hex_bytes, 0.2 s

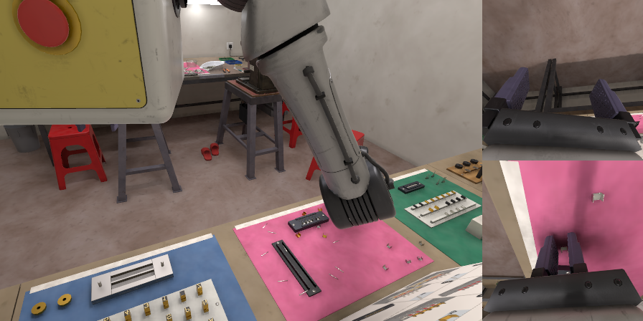R 320 536 654, 0 100 0, 62 0 -79, 18. L -465 372 832, 0 100 0, 99 0 10, 94. Base. Camera 554, 2 51 86, 100 -3 0

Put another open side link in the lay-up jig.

800800800800800800D66800800800800800800000800800800
